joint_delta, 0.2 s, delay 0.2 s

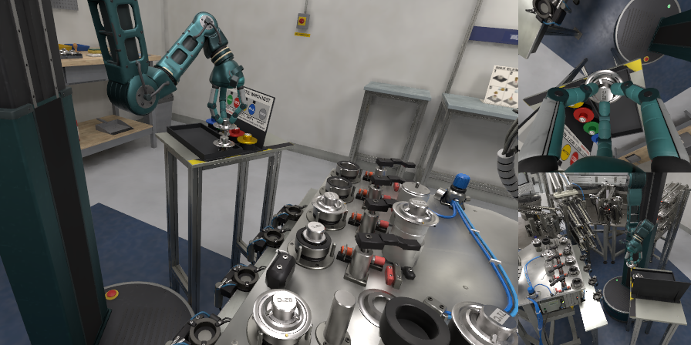R joints -50 1 130 -40 -108 -133, 319 177 86, 1 -1 -100, -95 31 -1, 23, tips 0 -20 152, 17 10 151, -17 10 151. Torso joints 777. Base. Camera 313 -699 338, 13 89 -43, 99 -9 10

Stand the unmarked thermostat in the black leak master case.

R323498462491503563485t500514493i483490491m518490490 B500500500
